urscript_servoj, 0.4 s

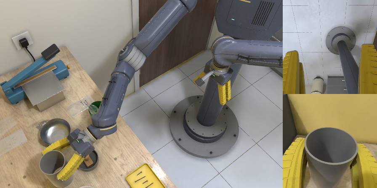R joints 54 30 -33 55 150 53 49, 905 -563 172, 80 -54 -26, -56 -83 0, 85. L joints 109 5 -107 110 -100 83 -135, 439 -85 214, 0 0 -100, -51 -86 0, 110. Camera 1137 -160 1140, -54 -17 -83, -30 95 0
servoj([0.9342, 0.5300, -0.5788, 0.9657, 2.6127, 0.9237, 0.8594]) # right
rq_move(57) # right
servoj([1.9095, 0.0793, -1.8636, 1.9123, -1.7393, 1.4447, -2.3515]) # left
rq_move(0) # left

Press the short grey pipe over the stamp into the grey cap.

servoj([0.9310, 0.5755, -0.5769, 1.1154, 2.6460, 1.0590, 0.7551]) # right
rq_move(80) # right
